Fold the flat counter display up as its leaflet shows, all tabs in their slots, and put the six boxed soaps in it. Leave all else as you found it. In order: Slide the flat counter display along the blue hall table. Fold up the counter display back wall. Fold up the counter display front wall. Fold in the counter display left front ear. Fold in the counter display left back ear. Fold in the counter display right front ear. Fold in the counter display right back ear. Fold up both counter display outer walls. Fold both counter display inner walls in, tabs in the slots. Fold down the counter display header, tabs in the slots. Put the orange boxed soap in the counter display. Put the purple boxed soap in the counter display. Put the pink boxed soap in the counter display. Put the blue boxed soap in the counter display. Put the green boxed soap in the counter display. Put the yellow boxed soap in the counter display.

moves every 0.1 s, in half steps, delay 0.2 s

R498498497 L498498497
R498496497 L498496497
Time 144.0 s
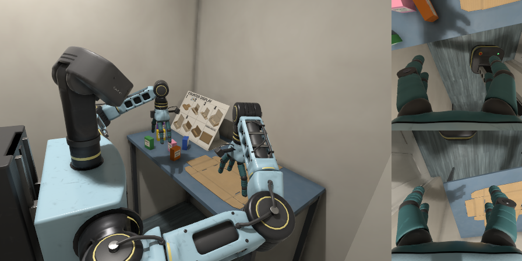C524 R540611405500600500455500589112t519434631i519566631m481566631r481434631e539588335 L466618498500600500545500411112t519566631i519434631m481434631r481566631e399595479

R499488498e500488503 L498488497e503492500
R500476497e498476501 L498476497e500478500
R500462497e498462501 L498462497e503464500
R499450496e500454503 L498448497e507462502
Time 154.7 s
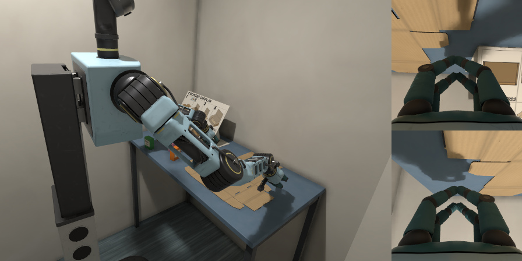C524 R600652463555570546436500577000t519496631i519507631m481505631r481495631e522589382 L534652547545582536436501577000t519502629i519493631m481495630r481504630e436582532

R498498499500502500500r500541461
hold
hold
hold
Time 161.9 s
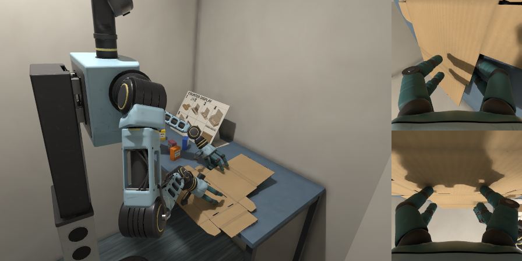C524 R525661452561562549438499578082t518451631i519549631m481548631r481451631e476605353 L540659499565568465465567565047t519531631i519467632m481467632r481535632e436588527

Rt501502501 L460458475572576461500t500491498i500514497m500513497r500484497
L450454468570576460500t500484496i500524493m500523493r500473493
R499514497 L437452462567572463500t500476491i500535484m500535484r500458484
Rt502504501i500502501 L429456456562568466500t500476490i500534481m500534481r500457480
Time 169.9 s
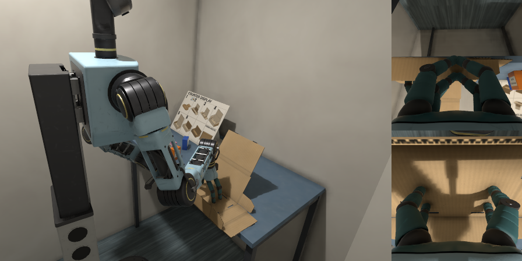C524 R523665459506600505441500581111t519437631i519564630m481563631r481438631e494609385 L486659460552576539440500580000t518504629i519495631m481496630r481505630e396612483

hold
hold
Ri500492502
hold
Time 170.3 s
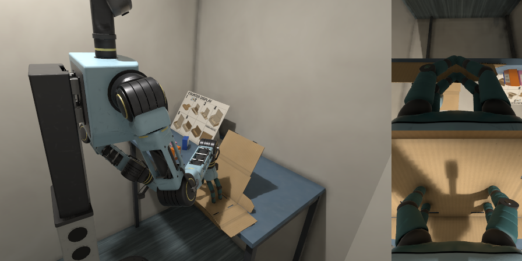C524 R523665459506600505441500581111t519437631i519564631m481563631r481438631e494609385 L482662456560567545440500580000t518504629i519495631m481496630r481505630e394612482

hold
Rt500508502i500492503
L504502501
Ri500491503
L504502501
hold
Ri500490503
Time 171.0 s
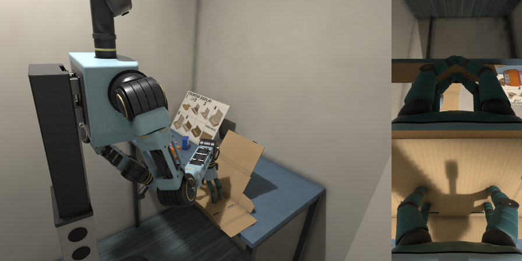C524 R523665459507600504441500581111t519437631i519564631m481563631r481438631e494609385 L482662456560567544440500580000t518504629i519495631m481496630r481505630e394612482

Rt500508502
hold
R499512497t500507502i500491503m500502500r500498500 L499502502497502501500
R499492497t500506503i500492504 L488504504486506503500
R500474496m500501500 L475502510474512507500
R506468483 L466490523464516510500
R514472469t500503499i500496499m500495500r500505500 L461478537462518511500
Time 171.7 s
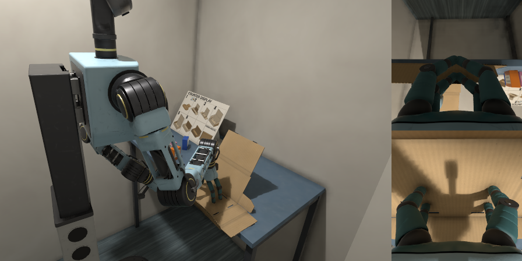C524 R523664459506600504441500581109t518438631i519563631m481564631r481436631e494609384 L482663456559568542441501581000t518504629i519495631m481496630r481505630e393611483

R521486450501500496500t500499498i500502498 L464470546462518511500
R524498443t500504498i500497497m500490500r500510500 L470472551459518512500
R519512456t500502500i500497500m500491502r500509502 L475484548456518514500
R511522476501500498500t500517501i500474501m500471502r500529502 L478498543455520513500
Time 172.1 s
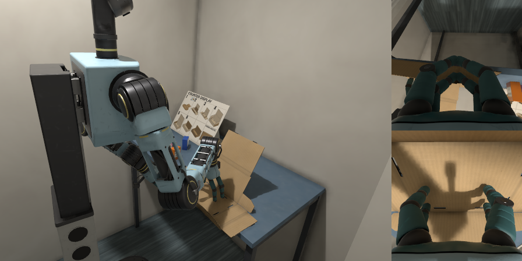C524 R525660455507600505441500581097t518443633i519556633m481561631r481439631e495608380 L476660461558579521448515584000t518504629i519495631m481496630r481505630e385608496

R503532491t500501499i500499499m500498500r500502500 L480510537459518512500
R499532497t500513500i500480500m500479500r500520500 L487514536467514509500
R498524499t500493498i500510497m500511497r500489497 L508512541478508507500
Ri500512498m500509498 L530510545
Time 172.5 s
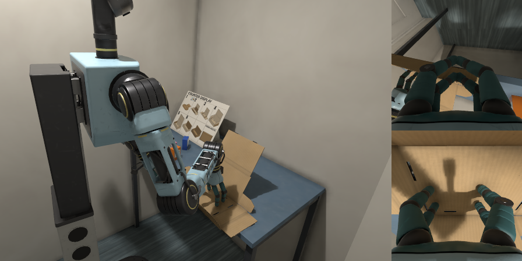C524 R528663449508599506441500581074t518453633i519543634m481543633r481457634e495608375 L472659468553585495456533584000t518504629i519495631m481496630r481505630e380600513

Rt500492499i500515498 L550500544495502502500
Rt500493499i500517498 L557492536496502505500
Rt500495500i500518498 L566486524492500510500
Ri500516498r500499500 L572486512488500515500
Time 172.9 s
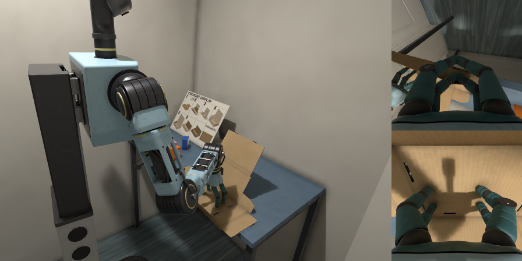C524 R528664449508599507441499581079t518449631i519544631m481551632r481449631e495608375 L474661474550585485458539582000t518504629i519495631m481496630r481505630e383597520

Rt501496500 L577484499487500519500
L578484486487500519500
Ri500502500 L571486475487500519500
Ri500500501 L563488468487500517500
